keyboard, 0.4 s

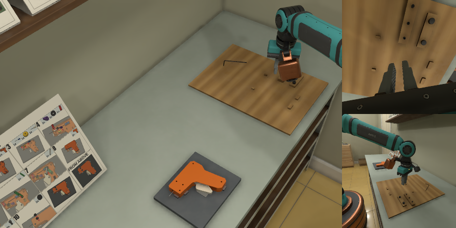R 372 972 1131, -1 100 -1, 98 1 -20, 15. Camera 1060, -3 73 69, 100 4 0

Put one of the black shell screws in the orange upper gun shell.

> d17 f34 w20 q2
